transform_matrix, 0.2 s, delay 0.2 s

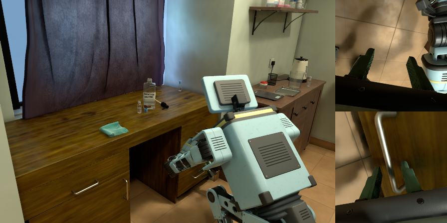R 660 -99 184, 62 37 -70, 66 24 71, 36. L 448 -14 432, -7 -28 -96, 36 -90 24, 60. Base. Camera -795 998 1399, 83 -43 -36, -45 -89 4
right matrix: -0.428 0.662 0.616 0.660 0.899 0.239 0.367 -0.099 0.096 0.711 -0.697 0.184; gripper: 0.036
left matrix: 0.928 0.364 -0.074 0.448 0.331 -0.901 -0.281 -0.014 -0.169 0.236 -0.957 0.432; gripper: 0.060
base: 0.000 0.000 0.000

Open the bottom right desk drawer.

right matrix: -0.427 0.662 0.616 0.660 0.899 0.240 0.366 -0.099 0.095 0.710 -0.698 0.183; gripper: 0.000
